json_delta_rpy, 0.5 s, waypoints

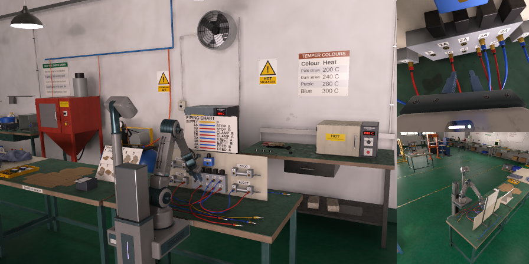R 569 42 951, 50 -7 -86, -13 -99 0, 30. Base. Camera -1316 -1062 1625, 85 50 -16, 50 -87 -3

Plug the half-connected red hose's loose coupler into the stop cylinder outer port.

{"arm": {"position": {"x": -97.1, "y": -113.1, "z": 71.9}, "rotation": {"roll": 0.0, "pitch": 0.4, "yaw": -26.1}}, "base": {"forward": -0.1, "left": 0.0, "turn_left": 0.0}}
